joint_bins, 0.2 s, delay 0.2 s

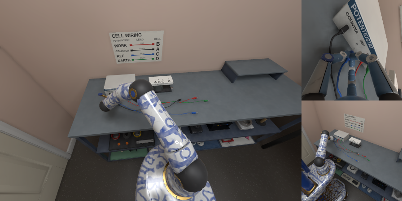R joints -26 59 27 86 70 -52 3, 648 357 53, 81 -3 -58, 27 -87 42, 3, tips 0 -13 146, 2 1 140, -12 7 146. Torso joints 587. Base. Camera 17 143 727, 64 -7 -77, -11 -99 0

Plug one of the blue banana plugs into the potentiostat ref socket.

128 128 128 127 128 128 128 0 128 129 127 129 128 128 128 127 128 128 128 128 128
